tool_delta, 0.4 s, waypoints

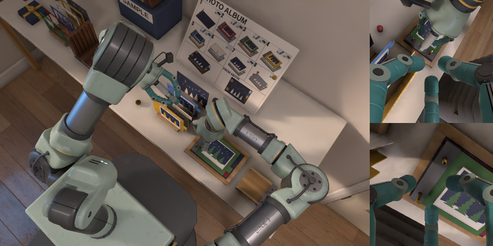R 93 932 380, -10 99 11, 77 15 -62, 40, tips 0 -28 147, 24 14 146, -24 14 146. L -17 767 442, 66 67 -34, 26 -63 -73, 19, tips 0 18 147, 15 -9 147, -15 -9 147. Base. Camera 1802, 2 91 42, 100 -2 0

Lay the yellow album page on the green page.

R499501479514514478488t500508499i492496498m508496498 L500500500500500500501t500500500i500500500m500500500 B500500500
